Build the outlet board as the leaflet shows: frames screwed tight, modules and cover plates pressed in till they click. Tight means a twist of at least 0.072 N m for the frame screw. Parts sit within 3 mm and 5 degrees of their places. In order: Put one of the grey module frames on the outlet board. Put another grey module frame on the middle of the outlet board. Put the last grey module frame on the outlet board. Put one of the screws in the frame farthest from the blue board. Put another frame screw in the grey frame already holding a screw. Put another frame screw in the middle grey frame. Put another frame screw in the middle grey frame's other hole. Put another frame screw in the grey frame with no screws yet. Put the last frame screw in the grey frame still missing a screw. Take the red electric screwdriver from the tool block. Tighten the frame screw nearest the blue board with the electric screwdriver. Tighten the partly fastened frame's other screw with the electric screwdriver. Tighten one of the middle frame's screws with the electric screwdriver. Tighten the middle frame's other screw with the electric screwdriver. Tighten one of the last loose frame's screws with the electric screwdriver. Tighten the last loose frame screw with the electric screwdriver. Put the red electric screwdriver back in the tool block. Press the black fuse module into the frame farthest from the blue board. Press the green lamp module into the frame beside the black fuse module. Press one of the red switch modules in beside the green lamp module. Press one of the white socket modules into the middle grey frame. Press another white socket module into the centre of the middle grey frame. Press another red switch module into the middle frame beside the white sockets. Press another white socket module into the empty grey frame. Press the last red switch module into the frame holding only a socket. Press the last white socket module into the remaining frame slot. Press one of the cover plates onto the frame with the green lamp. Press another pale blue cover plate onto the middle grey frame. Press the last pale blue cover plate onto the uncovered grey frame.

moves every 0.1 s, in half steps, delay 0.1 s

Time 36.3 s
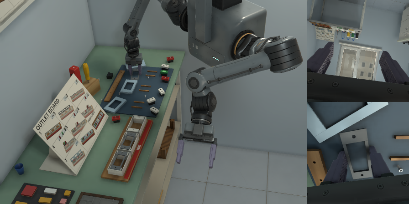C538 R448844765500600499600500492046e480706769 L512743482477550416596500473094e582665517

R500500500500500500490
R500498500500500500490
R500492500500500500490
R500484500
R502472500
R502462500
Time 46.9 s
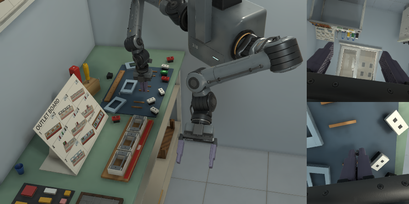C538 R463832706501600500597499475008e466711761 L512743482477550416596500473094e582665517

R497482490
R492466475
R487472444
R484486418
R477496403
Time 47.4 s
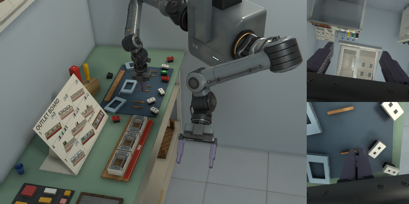C538 R461827697501600500597499475008e463713760 L512743482477550416596500473094e582665517

R476502401e416540413
R476502399e421534406
R474500399500502500500e433530405
R480500400
R478498401
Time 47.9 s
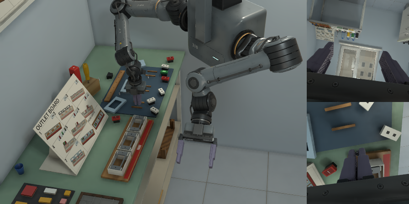C538 R455827669501600500597499474008e442724736 L512743482477550416596500473094e581665517

R478496399
R478498399
R478500397
R478500397e480508402
R476500401500500502500e485502404
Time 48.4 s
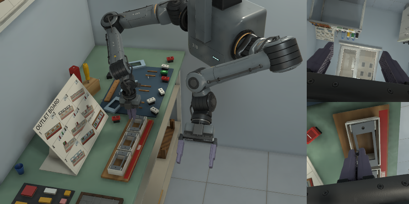C538 R449826640501600500597499474008e432729709 L512743482477550416596500473094e581665517

R473502403e493504407
R474502399
R478500399498502500500e503496404
R478500401e506480402
R475500403500500502500
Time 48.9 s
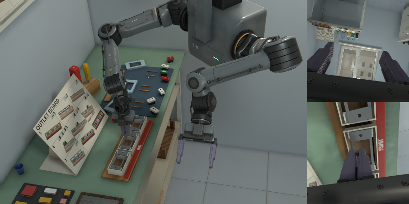C538 R442827612501600500596499473008e431730681 L512743482477550416596500473094e581665517

R478502401500500502500
R482502400
R480500402
R477498403
R477500407500502502500
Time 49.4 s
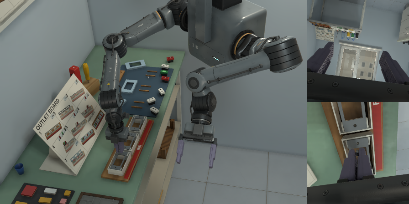C538 R436827584501600500596499473008e438729654 L512743482477550416596500474094e581665517

R478502417
R484510440
R490518463
R496514483
hold
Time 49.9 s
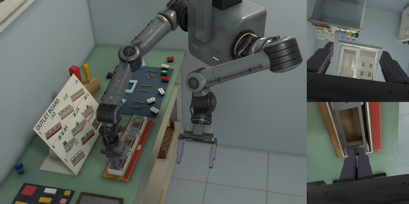C538 R432829568500600500596500472008e456731631 L512743482477550416596500473094e582665517

hold
R498500502
hold
R498502500
R496504500502502498500
R498506500
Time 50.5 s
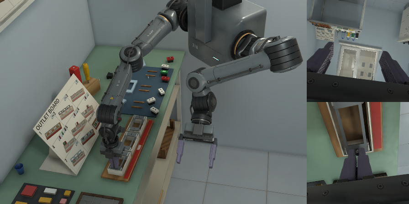C538 R432829567500600500596500472008e458731630 L512743482477550416596500473094e582665517

R500508500
R498508502
R498508502
R500508500
R502508500
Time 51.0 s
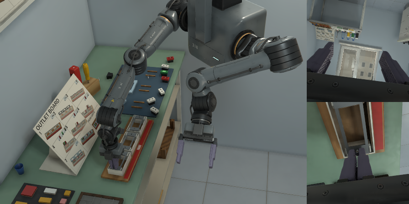C538 R431832567501600501596500471008e462733627 L512743482477550416596500473094e582665517

R502506500
R500506500
hold
hold
hold
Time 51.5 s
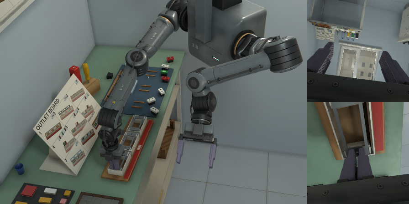C538 R431833567501600501596500471008e463734626 L512743482477550416596500473094e582665517

R500502502500500500514
R500502502500500500510
hold
hold
hold
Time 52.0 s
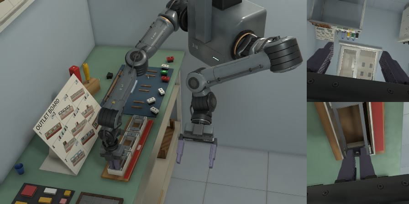C538 R431833567501600501596500471021e463734626 L512743482477550416596500473094e582665517

hold
hold
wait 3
R499484512500500500505
R499470530
R492472560
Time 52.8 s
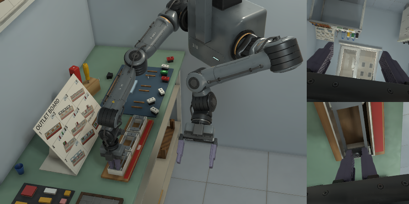C538 R432832568501600501596500471018e459733629 L512743482477550416596500473094e582665517

R496486586
R498496600500498500505
R500498604500498500497
R500502604e453494610
R500506606e466496605
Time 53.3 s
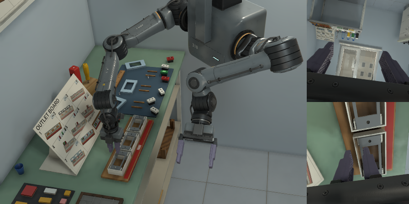C538 R430828588500600501596501472023e437731658 L511743482477550417596500473094e582665517

R500504606e473494606
R499502608
R497502608500498498500
R495502608
R496500604
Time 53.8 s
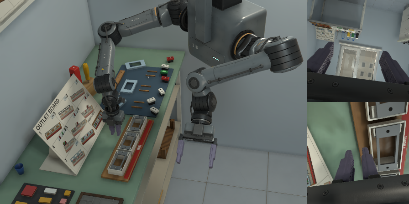C538 R430829622500600501596500473020e430730688 L512743482477550417596500473094e582665517

R498500602
R498500604e514482598
R497500608500498500500e521478596
R496498606e530486599
R498500606e537486596
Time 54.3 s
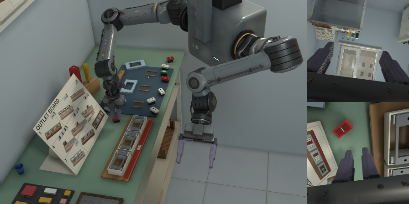C538 R428829651500600500596500473020e433726716 L512743482477550417596500473094e582665517

R500500604
R500500606
R497500608
R497500610
R497500608500498500500
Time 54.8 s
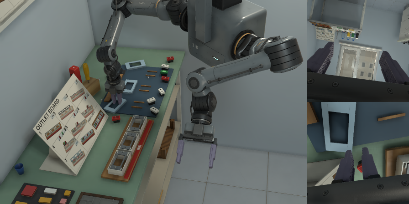C538 R428828681500600500596500474020e445720741 L512743482477550417596500473094e582665517

R498500606
R498506600
R497514590
R498524562
R499530534
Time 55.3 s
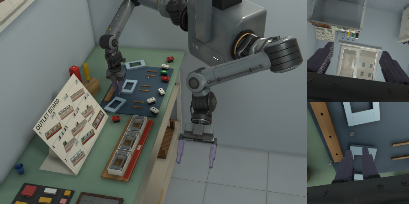C538 R427830710500600500597500475020e460714757 L512743482477550417596500473094e582665517

R497520514
R500506504
hold
R500500500
R500502500
R498512500
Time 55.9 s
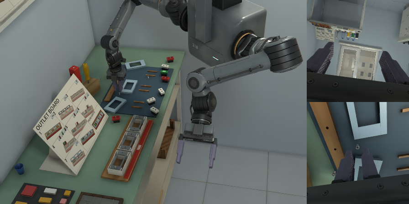C538 R427834714500600500597500475020e460714757 L512743482477550416596500473094e582665517

R498526500498500500500
R500528500
R500524500
R500516500
R500510500
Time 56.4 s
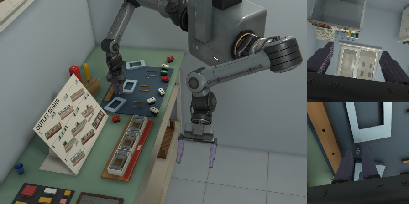C538 R426840714500600499597500475020e458716755 L512743482477550416596500473094e582665517

R502506502
R500504502
R500504500
hold
hold
